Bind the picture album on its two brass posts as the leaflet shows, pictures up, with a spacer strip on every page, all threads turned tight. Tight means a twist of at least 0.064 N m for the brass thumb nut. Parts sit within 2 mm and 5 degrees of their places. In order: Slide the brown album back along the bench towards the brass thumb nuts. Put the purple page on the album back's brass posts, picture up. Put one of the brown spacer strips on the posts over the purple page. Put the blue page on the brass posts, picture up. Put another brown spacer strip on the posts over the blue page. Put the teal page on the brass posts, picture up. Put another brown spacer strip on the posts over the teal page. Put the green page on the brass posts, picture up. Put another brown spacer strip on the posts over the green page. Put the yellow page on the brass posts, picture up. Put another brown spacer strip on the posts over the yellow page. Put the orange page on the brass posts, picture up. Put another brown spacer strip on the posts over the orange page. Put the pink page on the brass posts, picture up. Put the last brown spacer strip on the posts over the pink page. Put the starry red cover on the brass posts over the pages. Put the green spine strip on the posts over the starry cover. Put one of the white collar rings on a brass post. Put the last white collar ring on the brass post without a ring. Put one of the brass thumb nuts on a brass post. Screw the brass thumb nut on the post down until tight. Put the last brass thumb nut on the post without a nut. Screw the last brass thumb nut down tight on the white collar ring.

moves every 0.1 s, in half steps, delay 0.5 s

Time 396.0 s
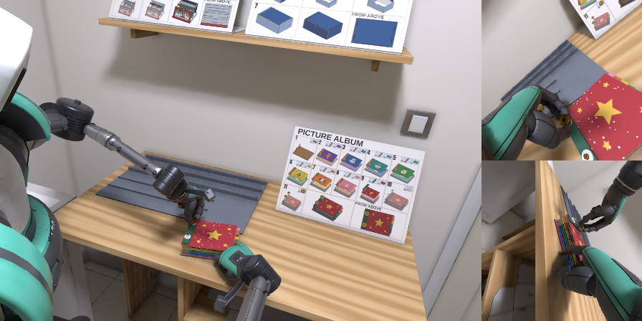C527 R509669416516589543434477572000t533578594i529610621m506540564r490537559l478537554e493618302 L475654450501600503460503408015t515468623i524437625m506439624r491460559l479461553e389585461

Ri500501499 L498504503498564499500
L498504503497562501500
Ri501500500 L499504502499562502500
L499504502499562502500
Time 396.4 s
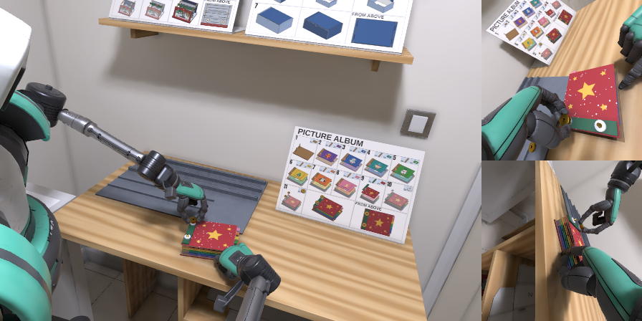C527 R508669416516589543434477572000t533578594i529610622m506540564r490537559l478537554e493618302 L474654450502600502408503461014t516467623i523436625m506439624r490459557l479460552e373577461

L499504502499562502500
Ri500499500 L499504502498570503500e542510508
L500504500498588503500t500482494
Ri500499500 L503504499498602503500
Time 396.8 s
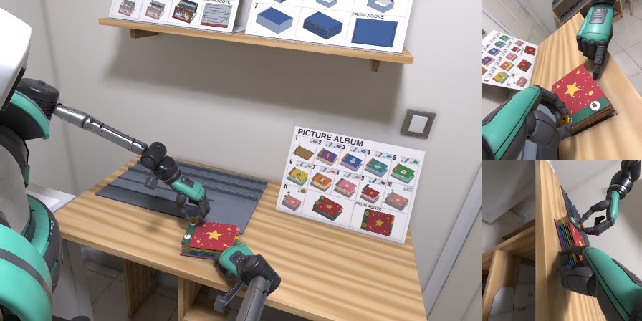C527 R509669416516589543434477572000t533578594i528611621m506540564r490537559l478537554e493618302 L474654450504600500401503510014t516467623i523436625m506439624r490458556l478459551e371575460

L501502498496610502500
Ri500499501 L502502497498612503500e607524494
L504502498498610503500
L502500497500610504500
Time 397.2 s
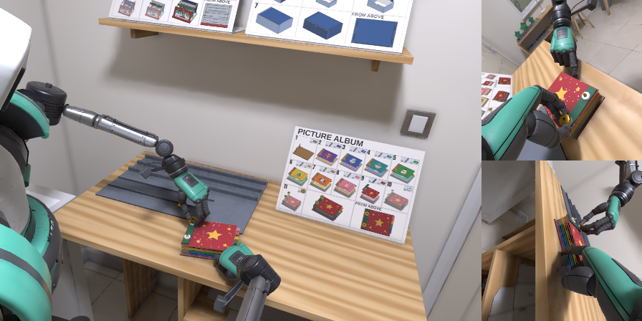C527 R508669416516589543434477572000t533578594i529610621m506540564r490537559l478537554e493618302 L475654450503600499416503555014t516467623i523436625m506439624r490457556l478459551e377577461

Ri500499500 L502500497500610504500e602506475
L503500495501610503500t503480493
L503498495501610503500
L502498497502594505500t501488496i499507498m500504498
